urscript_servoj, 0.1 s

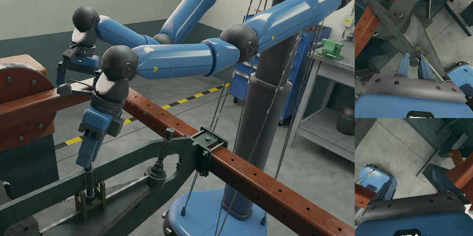R joints 0 39 81 1 -108 132, 677 -216 1144, 21 1 -98, 73 -66 15, 94. L joints -10 64 30 0 -73 136, 815 94 1153, 37 -5 -93, -76 -60 -26, 26. Torso joints 830. Camera 1064 595 1595, -62 -59 -51, -73 68 9
servoj([0.0073, 0.6771, 1.4212, 0.0175, -1.8834, 2.2961]) # right
rq_move(0) # right
servoj([-0.1667, 1.1256, 0.5284, -0.0077, -1.2747, 2.3702]) # left
rq_move(184) # left
set_torso([0.830])

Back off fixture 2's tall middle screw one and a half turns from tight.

servoj([0.0072, 0.6760, 1.4249, 0.0174, -1.8855, 2.2962]) # right
servoj([-0.1640, 1.1092, 0.5621, 0.0009, -1.2905, 2.6311]) # left
rq_move(146) # left
